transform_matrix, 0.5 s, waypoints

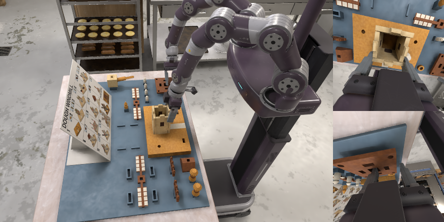R 347 -314 944, 0 59 -81, -100 0 0, 61. L 420 2 1045, 17 0 -98, 1 -100 0, 79. Base. Camera 572 759 1914, -12 -66 -74, -99 13 5
right matrix: 0.004 -1.000 -0.001 0.347 -0.810 -0.004 0.587 -0.314 -0.587 -0.002 -0.810 0.944; gripper: 0.061
left matrix: 0.985 0.005 0.173 0.420 0.005 -1.000 0.004 0.002 0.173 -0.003 -0.985 1.045; gripper: 0.079
base: 0.000 0.000 0.000

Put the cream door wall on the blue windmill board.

right matrix: 0.005 -1.000 0.000 0.347 -0.809 -0.004 0.587 -0.314 -0.587 -0.003 -0.809 0.959
left matrix: 0.985 0.005 0.173 0.419 0.005 -1.000 0.004 0.001 0.173 -0.003 -0.985 1.058; gripper: 0.071
